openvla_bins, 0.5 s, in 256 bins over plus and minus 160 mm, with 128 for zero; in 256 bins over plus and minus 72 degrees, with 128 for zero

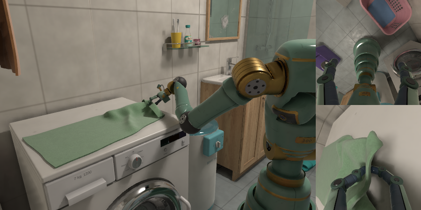R -40 -3 1046, -81 55 21, 46 35 82, 1, tips 0 -7 95, 0 5 94. L 421 62 360, 4 95 30, -100 1 8, 83, tips 0 50 96, 0 -49 97. Camera 1204, -3 -95 -30

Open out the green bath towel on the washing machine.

129 128 130 126 130 130 0 128 128 128 128 128 128 128 128 128 128 128 128 255 128 128 128 128 128 128
